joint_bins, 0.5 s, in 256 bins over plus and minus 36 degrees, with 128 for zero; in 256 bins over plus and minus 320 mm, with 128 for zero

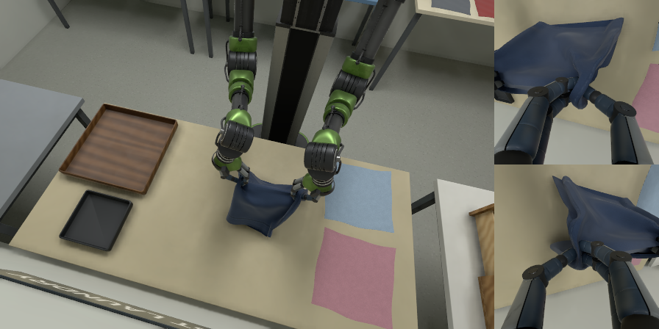R joints -13 21 84 -21 -101 -91, 600 -96 207, 2 34 -94, -19 92 33, 2, tips 0 -8 144, 12 10 146, -12 12 147. L joints -12 21 85 -21 -101 -92, 600 110 208, 3 -34 -94, 18 93 -33, 0, tips 0 13 143, 12 -2 144, -12 -1 146. Torso joints 779. Base. Camera 956 -1 1016, -46 -9 -88, -26 97 3

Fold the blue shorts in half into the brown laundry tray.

128 133 147 125 114 121 0 128 128 128 128 128 128 128 128 128 128 133 148 125 114 121 0 128 128 128 128 128 128 128 128 128 128 128 128 128
